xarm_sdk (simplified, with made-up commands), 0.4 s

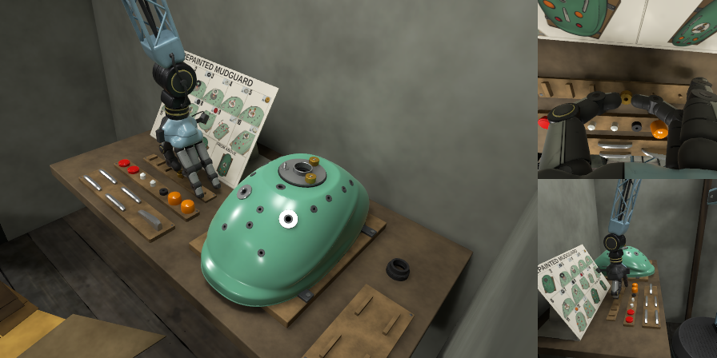R 663 240 29, 0 0 -100, 1 -100 0, 14, tips 0 -21 158, 30 108 170, 0 16 161, -30 110 168. Base. Camera 148 -490 626, 64 52 -57, 66 -74 7
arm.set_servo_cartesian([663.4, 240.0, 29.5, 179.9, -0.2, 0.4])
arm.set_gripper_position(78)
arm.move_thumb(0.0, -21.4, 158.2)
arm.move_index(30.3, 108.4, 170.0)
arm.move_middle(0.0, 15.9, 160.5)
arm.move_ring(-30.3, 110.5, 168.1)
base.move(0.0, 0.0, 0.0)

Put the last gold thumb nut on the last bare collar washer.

arm.set_servo_cartesian([665.4, 212.5, 84.8, 179.7, 0.2, 6.7])
arm.set_gripper_position(0)
arm.move_thumb(0.0, -16.0, 155.8)
arm.move_index(30.3, 103.6, 172.9)
arm.move_middle(0.0, 7.7, 156.1)
arm.move_ring(-30.3, 98.6, 175.0)
